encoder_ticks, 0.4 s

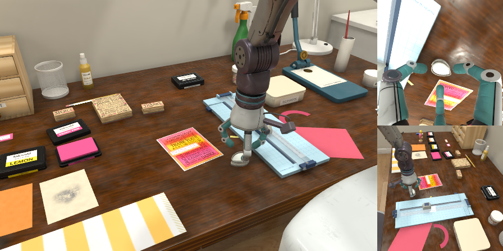R joints 5 65 93 21 -96, 457 -35 795, 1 0 -100, -1 100 0, 48, tips 0 -31 113, 27 15 113, -27 15 112. Torso joints 675. Camera 12 308 1227, 76 -35 -55, -42 -91 0
2106,2788,3111,2282,957,48,0,-31,113,27,15,113,-27,15,112,675

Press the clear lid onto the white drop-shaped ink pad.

2098,2588,3442,1985,967,67,0,-40,121,36,21,122,-35,21,121,675
